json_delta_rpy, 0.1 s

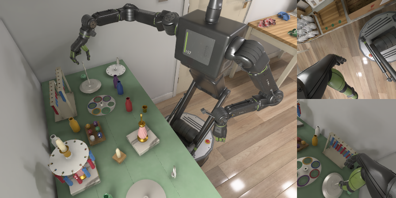R 481 -530 1014, 0 8 -100, 97 -23 -2, 52, tips 15 13 125, 24 80 125, 6 80 125, -10 40 66, -21 39 59. L 84 267 698, -78 7 -62, -62 -20 76, 96, tips 15 12 123, 21 -106 124, 4 -106 125, -13 -107 122, -28 -104 102. Base. Camera 830 400 1630, -48 -49 -73, -71 70 -1

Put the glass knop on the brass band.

{"right": {"position": {"x": -4.4, "y": -22.1, "z": -7.4}, "rotation": {"roll": -0.8, "pitch": 0.1, "yaw": -1.6}}}
